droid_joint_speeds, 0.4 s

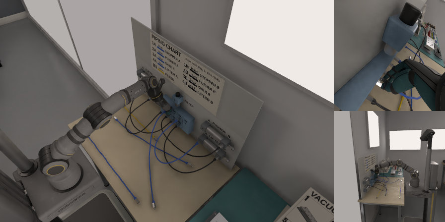R joints 15 50 34 62 -53 70 119, 639 -24 126, 25 26 -93, 3 -97 -26, 9, tips 12 29 105, 18 51 106, 3 51 105. Torso joints 568. Base. Camera 108 -642 1058, 43 50 -75, 76 -65 1

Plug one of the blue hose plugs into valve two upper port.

[-0.02, 0.03, 0.00, -0.06, 0.00, 0.02, -0.02, 1.00, 0.008, 0.041, -0.025, -0.002, -0.026, -0.015, 0.002, -0.013, -0.006, 0.000, 0.000, 0.000, 0.000]
